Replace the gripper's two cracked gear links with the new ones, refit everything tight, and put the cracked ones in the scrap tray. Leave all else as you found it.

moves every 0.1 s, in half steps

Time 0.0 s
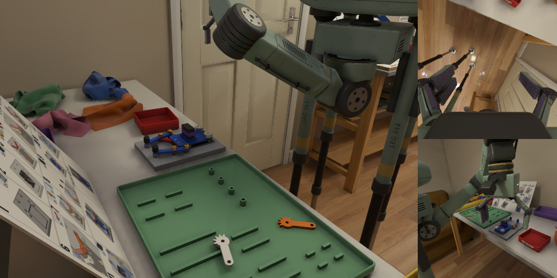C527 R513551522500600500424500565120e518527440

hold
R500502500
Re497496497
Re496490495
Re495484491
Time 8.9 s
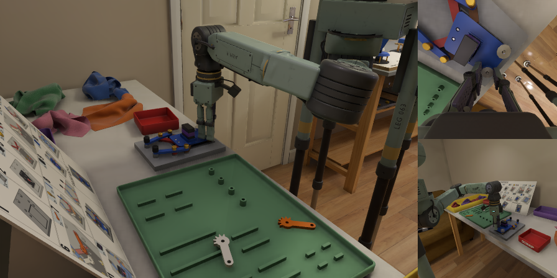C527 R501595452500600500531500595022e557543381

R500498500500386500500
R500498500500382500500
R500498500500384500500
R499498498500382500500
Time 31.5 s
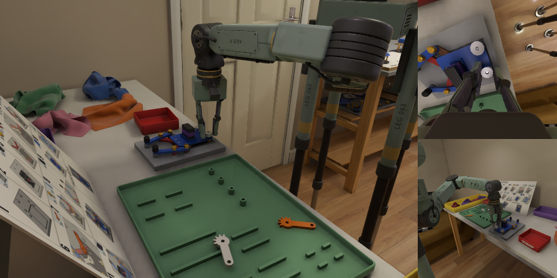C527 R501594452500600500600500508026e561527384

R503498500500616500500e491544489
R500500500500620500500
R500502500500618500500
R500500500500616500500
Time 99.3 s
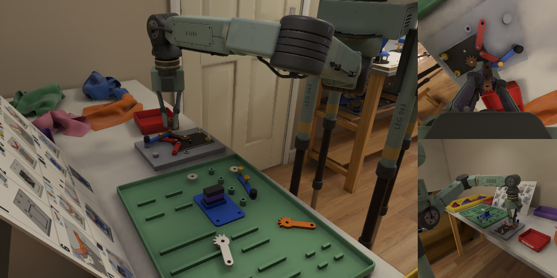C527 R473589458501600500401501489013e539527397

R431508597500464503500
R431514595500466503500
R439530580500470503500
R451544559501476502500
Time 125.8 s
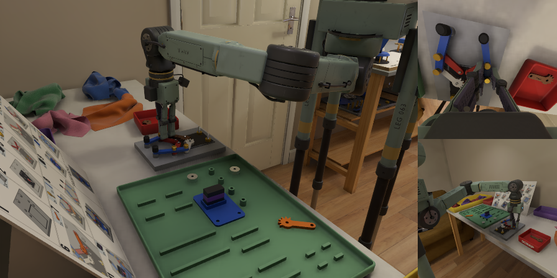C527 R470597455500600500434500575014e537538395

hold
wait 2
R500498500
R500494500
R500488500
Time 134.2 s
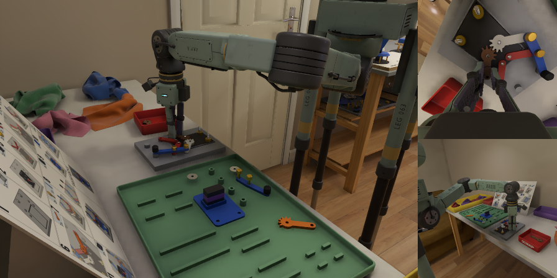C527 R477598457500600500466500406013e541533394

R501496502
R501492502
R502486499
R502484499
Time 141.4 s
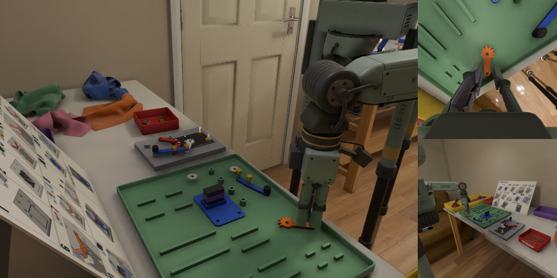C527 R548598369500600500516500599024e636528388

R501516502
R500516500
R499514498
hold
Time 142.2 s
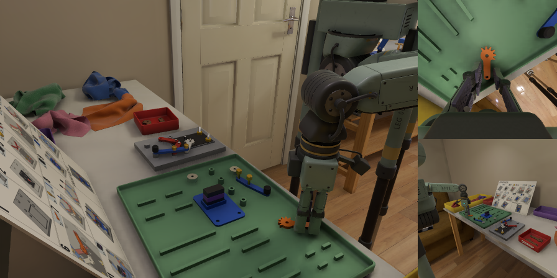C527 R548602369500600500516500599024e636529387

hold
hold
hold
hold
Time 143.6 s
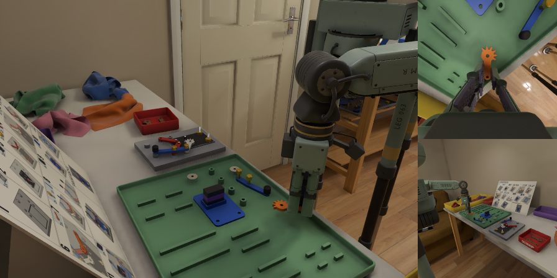C527 R544594374500600499533501594013e634526388

R441458573502580499500e451498477
R429476586502592499500e434510467
R425492590502596499500e423516464
R426498591501598502500e414520466
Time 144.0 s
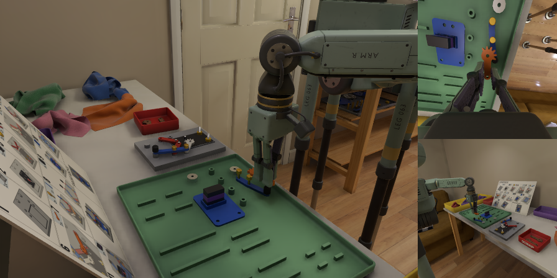C527 R530589392501600500584499554013e621527382

R426498591501598502500
R425500587501596502500
R422502584500596500500
R423502588500600500500
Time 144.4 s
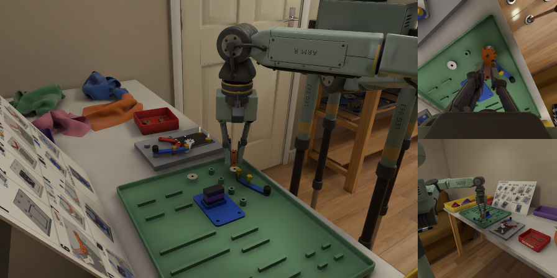C527 R514589410501600499599499486013e600530377

R429502592501598502500
R430502596501598502500e385524502
R428502597501598502500
R430500593501598502500
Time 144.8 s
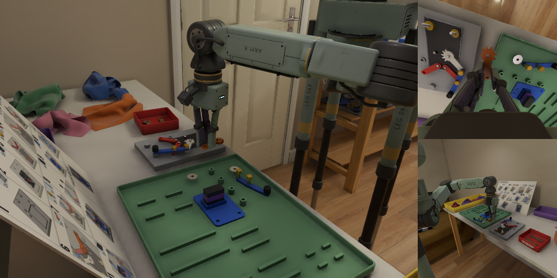C527 R499589430501600500566499425013e575534377

R432498589501598502500
R431496585501596502500
R429498583500594500500
R432504578500588500500
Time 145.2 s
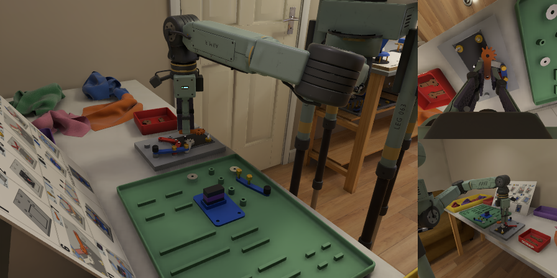C527 R484589448501600500502500400013e552537385

R440512568501578502500
R457520548501556502500
R474526531501534502500
R491522511500514503500
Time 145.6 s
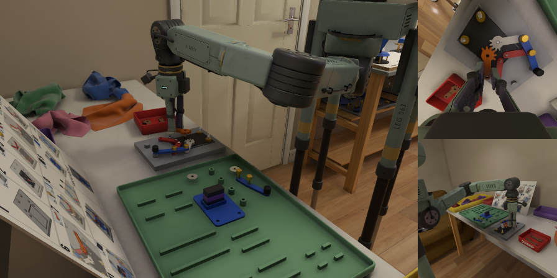C527 R477593457501600500467500405013e539540393

R497512500
hold
hold
R500500500
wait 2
R502504499
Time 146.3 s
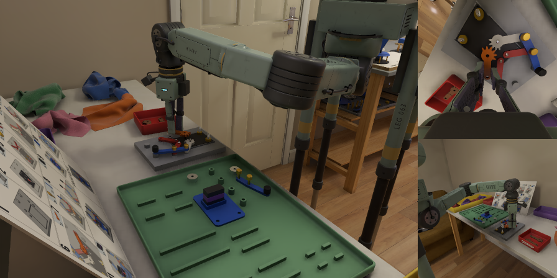C527 R476594457500600500467500406013e539541393

R502506499
R502508499e500512497
R502508499
R502506499
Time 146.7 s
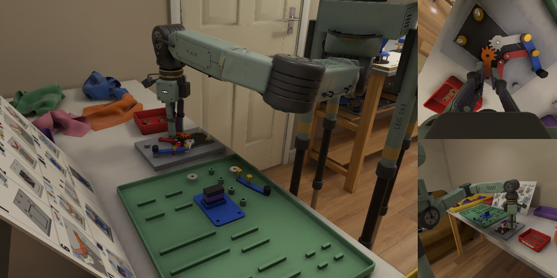C527 R477595457500600500467500406013e539542392

R502506499
hold
hold
hold
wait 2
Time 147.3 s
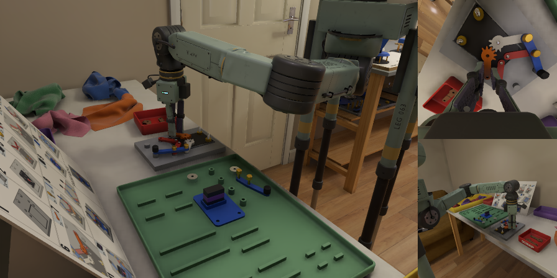C527 R477596457500600500467500406013e540543392

hold
R502504499
R500508500
R500510500
R500508500
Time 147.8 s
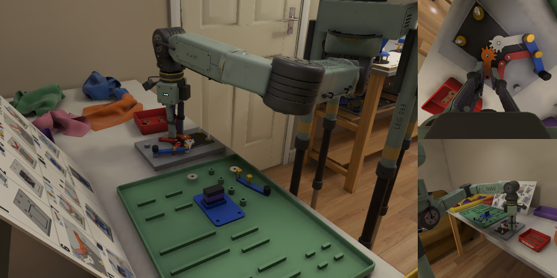C527 R477598457500600500467500406013e539543392

hold
hold
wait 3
R500504500500500500515
R500504500500500500503
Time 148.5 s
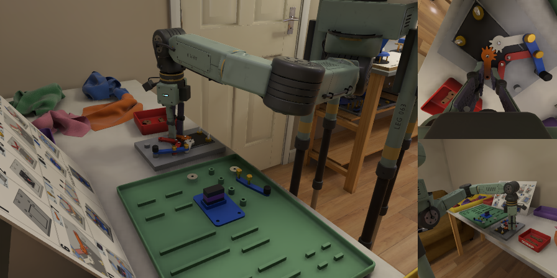C527 R477598457500600500467500406014e539544392

R500498500
R500488500
R503474497
R511460491500502500500
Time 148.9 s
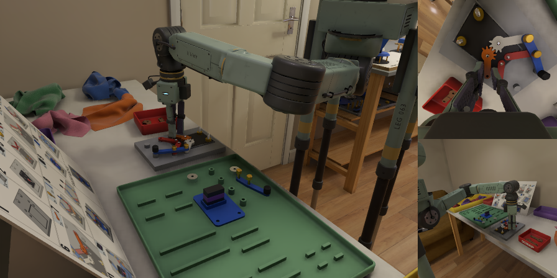C527 R477596457500600500467500406016e540542392

R524458476500508500512
R541468456500514500500
R555482436502518499500
R565496422502522499500
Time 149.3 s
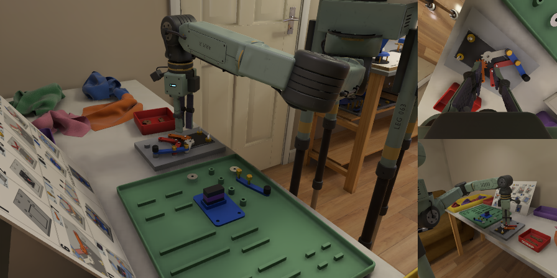C527 R485589448500600500459500409027e550540386

R569502415500524500500
R574502411499524498500e608504456
R575500413499524498500e614488467
R578500419499524498500e617494472
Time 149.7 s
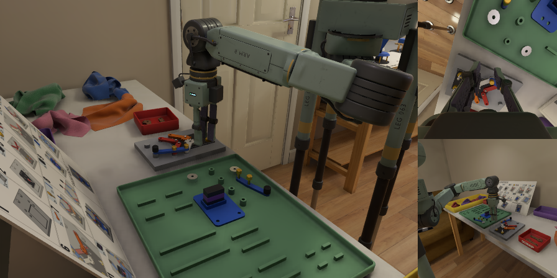C527 R500589431499600500444500417028e572541377

R578500419499524498500
R572502418500524497500e609506487
R566508421500524497500e606492497
R559514430499520498500e592498502
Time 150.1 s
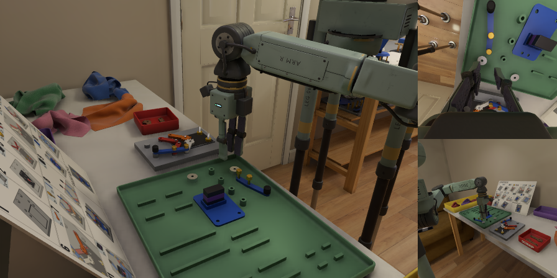C527 R515590414500600500430500428028e595541374

R547520448499516498500e568516502
R531524465500510500500e547520502
R518520481500506500500
R509512492
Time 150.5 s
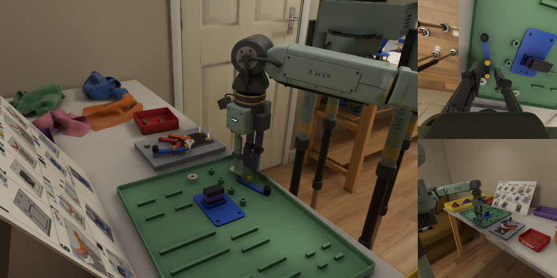C527 R522594405499600500425500434028e607545374

R503506497
hold
hold
hold
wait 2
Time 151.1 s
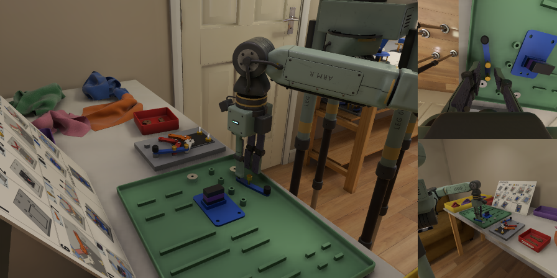C527 R523595405500600500424500434028e607545374

R498506501
R497512503
R498516504
R498516504
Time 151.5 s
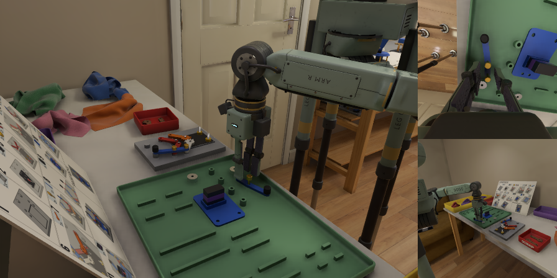C527 R522597406500600500424500434028e606546374

R498516501500502500500
R500518500
R500518500
R500514500
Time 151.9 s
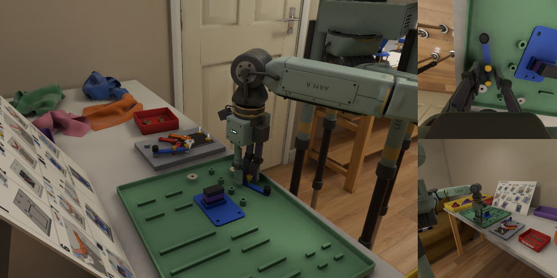C527 R522601406500600500424500435028e606548374

R499510498
R499506498
hold
hold
R500500500500500500484
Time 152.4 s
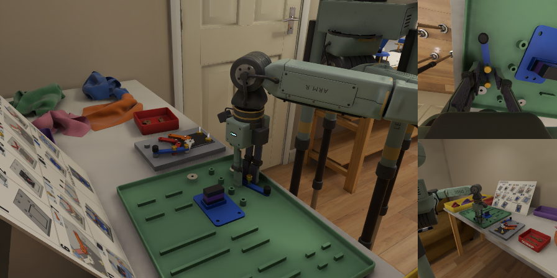C527 R522602406500600500424500435028e606548374

hold
hold
hold
hold
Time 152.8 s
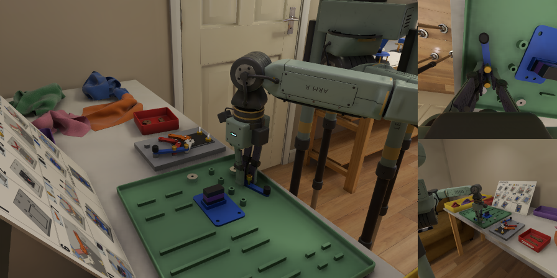C527 R522602406500600500424500435014e606548374

R500500500500500500497
hold
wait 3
R500494500
R498482501
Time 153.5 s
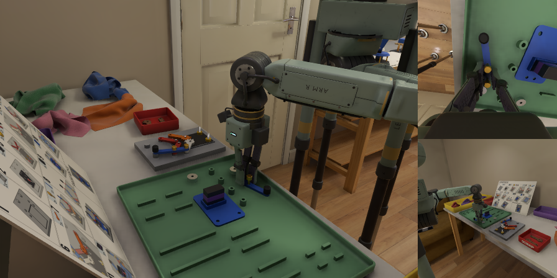C527 R522602406500600500424500435014e606548374

R495460507500504500500
R489440515500510500500
R474436531500526500500
R454442548500542500500
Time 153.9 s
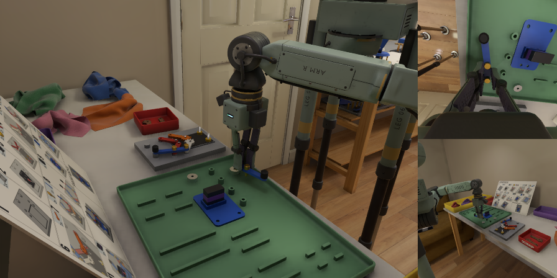C527 R519591409499600500419499442014e602543374

R432462562500556497500
R416480574499568498500
R415496579500572500500
R421500585501574502500
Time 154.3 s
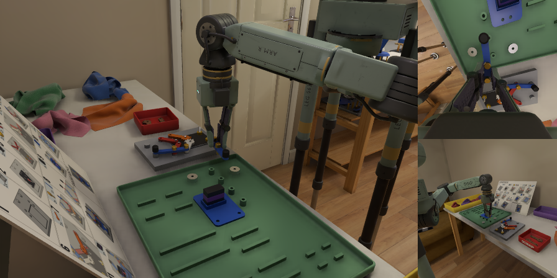C527 R504586423500600500401500484014e578540375

R424502583501572502500e390494530
R421502580501572502500e398476539
R417500575500572500500
R417500575501574502500
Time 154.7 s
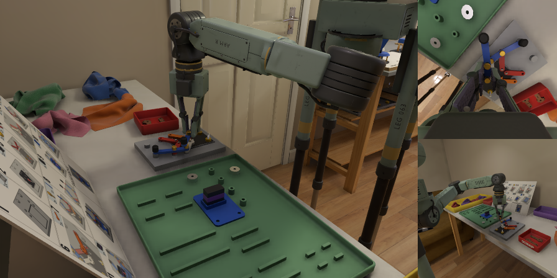C527 R487586440501600500406501535014e556537383

R423506573501568502500
R430514569500560503500
R446524550500544503500
R465530530501528502500
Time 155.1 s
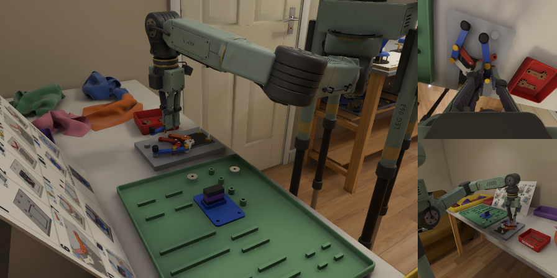C527 R473589454501600500430501571014e539540393

R481526511501514502500
R493516501
hold
hold
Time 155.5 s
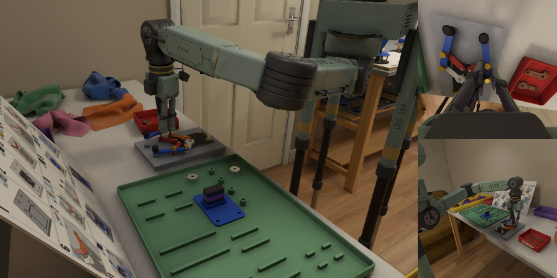C527 R471592455500600500434500575014e537542394

hold
hold
hold
R500504500500498500500
R500506500
